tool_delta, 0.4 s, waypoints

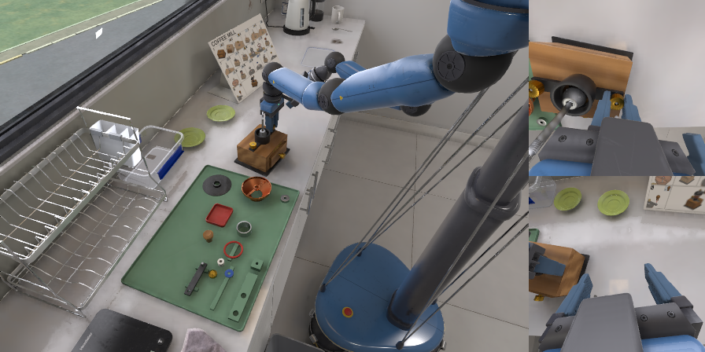R 120 735 1172, -64 75 13, 20 0 98, 94. L 35 777 1034, 0 100 1, 53 0 85, 24. Base. Camera 1737, 1 71 70, 100 -1 0

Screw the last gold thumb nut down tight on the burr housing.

R500500500 L500500499501501543476 B500500500
